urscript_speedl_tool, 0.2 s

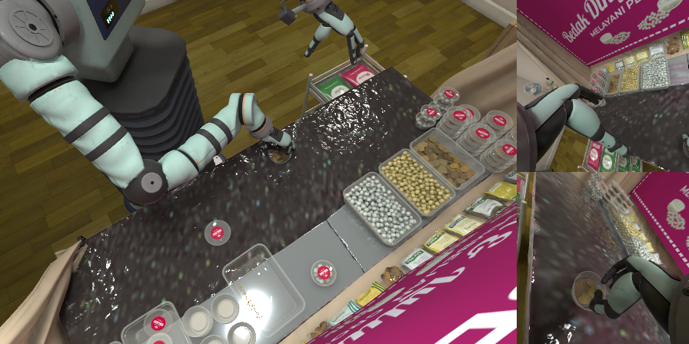R 59 756 476, 0 100 1, 97 0 -26, 7, tips 15 25 91, 15 53 92, 6 36 58. L 153 457 529, 0 100 0, -98 0 19, 81, tips 13 10 103, 18 -89 104, 3 -89 105. Camera 775, 0 88 48, 100 0 0

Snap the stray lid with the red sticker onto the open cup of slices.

speedl(in_tool([-0.001, -0.001, -0.008, 0.00, 0.00, 0.00]), a=5) # right
rq_move(230) # right
set_thumb([0.000, 0.000, 0.000]) # right
set_index([0.000, 0.000, 0.000]) # right
set_middle([0.000, 0.000, 0.006]) # right
speedl(in_tool([0.000, 0.000, 0.000, 0.00, 0.00, 0.00]), a=5) # left
rq_move(0) # left
set_thumb([0.000, 0.000, 0.000]) # left
set_index([0.000, 0.000, 0.000]) # left
set_middle([0.000, 0.000, 0.000]) # left
